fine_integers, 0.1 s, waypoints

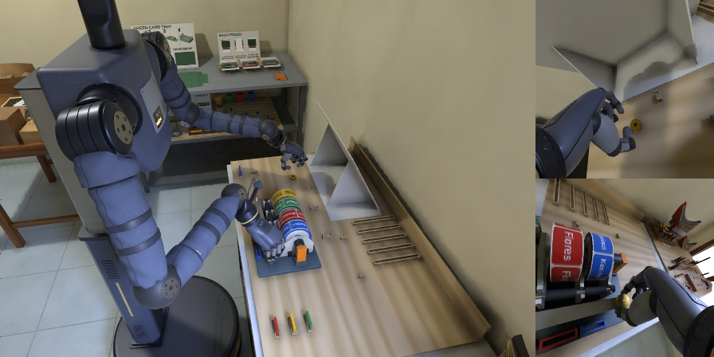R 398 -118 79, 0 0 -100, 86 -50 0, 12, tips 15 28 124, 16 64 126, 6 45 70, -10 41 62, -21 40 56. L 515 314 68, 0 0 -100, -94 -34 0, 16, tips 17 -25 106, 17 -68 107, 6 -44 74, -10 -41 66, -21 -39 59. Base. Camera 358 -786 891, 4 78 -62, 100 -5 -1
39827,-11827,7908,-27225,-15636,-53,1157,1486,2799,12415,1641,6415,12550,636,4497,6951,-994,4080,6224,-2067,4039,5571,51537,31438,6752,25663,-18061,-15,1568,1702,-2527,10648,1713,-6814,10744,618,-4375,7393,-977,-4060,6608,-2136,-3935,5928,0,0,0

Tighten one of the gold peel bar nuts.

39819,-11803,8029,-27228,-15624,-52,0,1784,2801,12333,1510,6499,12555,636,4492,6867,-997,4174,6143,-2051,4040,5486,51529,31444,6753,25663,-18060,-13,1635,1697,-2522,10648,1677,-6838,10757,617,-4394,7329,-977,-4059,6614,-2120,-3944,5929,-1,0,6
